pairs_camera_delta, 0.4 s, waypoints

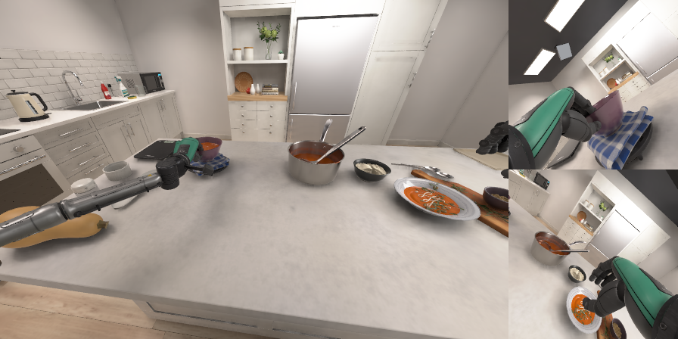R 441 -18 303, -1 54 84, -4 -84 54, 35, tips 15 22 125, 21 72 126, 4 73 125, -12 73 122, -28 74 109. L -212 -64 665, 1 13 99, -2 99 -13, 0, tips 15 -36 124, 21 -50 125, 4 -51 124, -12 -57 122, -27 -63 109. Camera 403, -2 -84 -53

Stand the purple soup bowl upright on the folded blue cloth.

R: position x=+0 y=+0 z=-1 rotation rx=+0.1 ry=+0.0 rz=+0.0 grip=-1 thumb thumb_x=+0 thumb_y=+0 thumb_z=+0 index index_x=+0 index_y=+0 index_z=+0 middle middle_x=+0 middle_y=+0 middle_z=+0 ring ring_x=+0 ring_y=+0 ring_z=+0 little little_x=+0 little_y=+0 little_z=+0 | L: position x=+0 y=+6 z=+3 rotation rx=+0.8 ry=+0.0 rz=+0.0 thumb thumb_x=+3 thumb_y=-33 thumb_z=-17 index index_x=-1 index_y=+19 index_z=-9 middle middle_x=+0 middle_y=+2 middle_z=-1 ring ring_x=+0 ring_y=+5 ring_z=-2 little little_x=+0 little_y=+1 little_z=+0
